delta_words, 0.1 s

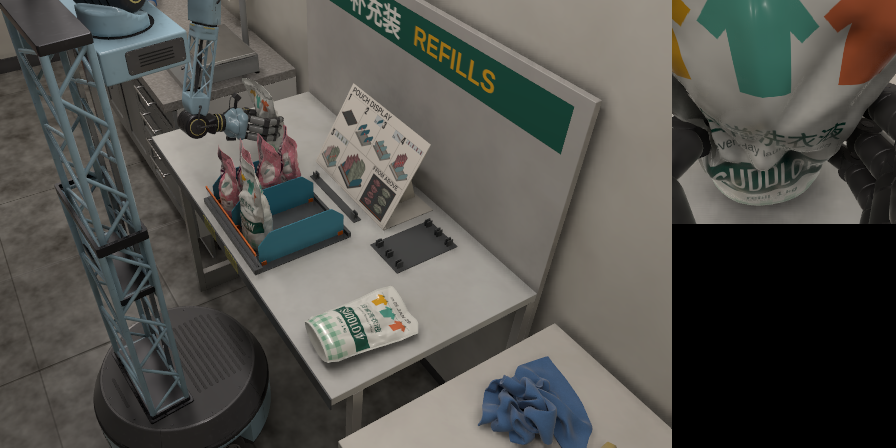R -225 1179 1893, 83 27 49, 52 -3 -85, 84, tips 0 -62 175, 30 47 178, 0 45 178, -30 44 178. Camera 1301, 0 66 75, 100 0 0

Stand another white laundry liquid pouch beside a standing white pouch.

R left 1 down 1 near 1 close 15t500510500i500495499m500494499r500493499
